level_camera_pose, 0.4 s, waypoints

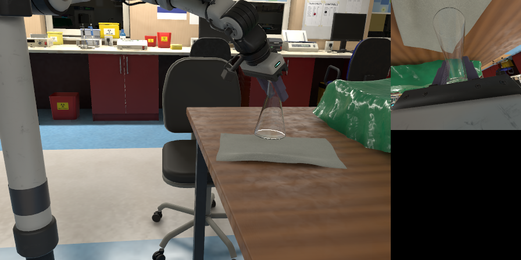R 213 165 836, 52 79 32, -53 0 85, 36. Camera 305, 1 30 95, 100 -3 0
R553541459552579532447500585036

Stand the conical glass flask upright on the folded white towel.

R556547453552579532447500585000
